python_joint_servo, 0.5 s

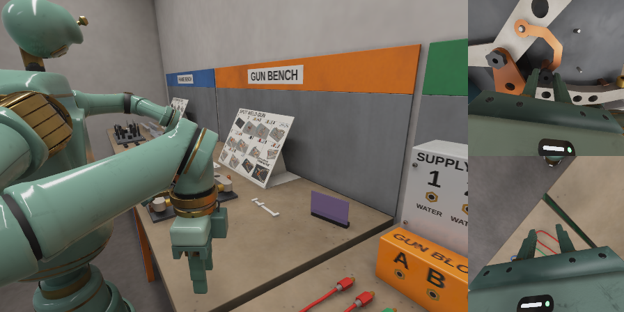R joints 122 109 -116 132 121 -115 97, 271 -450 981, 0 0 -100, 56 83 0, 39. L joints 92 45 -99 118 111 -97 -106, 407 179 937, -1 0 -100, -48 -88 0, 29. Torso joints 340. Base. Camera 167 -782 1287, 44 84 -30, 88 -48 -6
right.servo_j([2.131, 1.906, -2.031, 2.312, 2.104, -2.005, 1.689])
right.gripper.move(0.039)
left.servo_j([1.605, 0.791, -1.721, 2.061, 1.940, -1.697, -1.843])
left.gripper.move(0.029)
torso.move(0.340)
base.move(0.000, 0.000, 0.000)

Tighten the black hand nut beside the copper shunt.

right.servo_j([2.131, 1.905, -2.037, 2.311, 2.098, -1.999, 1.686])
left.servo_j([1.558, 0.795, -1.669, 2.060, 1.933, -1.737, -2.384])
left.gripper.move(0.039)
torso.move(0.341)
